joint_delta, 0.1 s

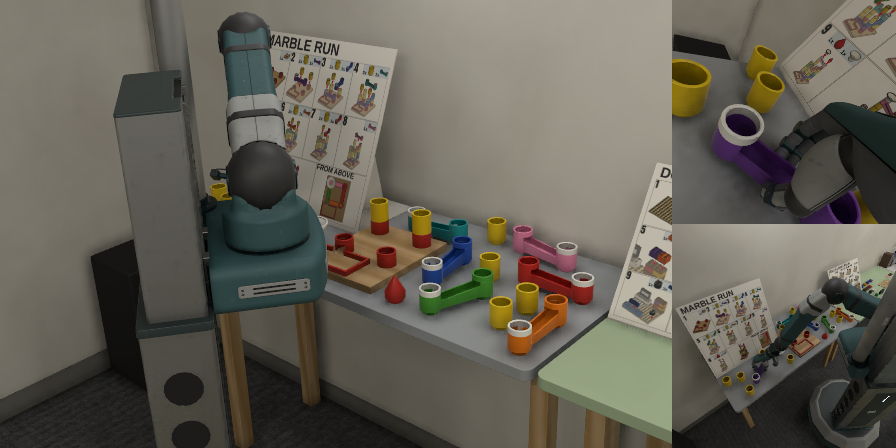R joints -89 55 96 -9 16, 52 626 27, -17 4 -98, 25 97 0, 25, tips 15 27 123, 21 68 125, 4 67 124. Torso joints 605. Base. Camera -5 -1347 855, 12 91 -40, 99 -16 -6

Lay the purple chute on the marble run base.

R503471518510497485t501513496i500489497m500497499 B500500500
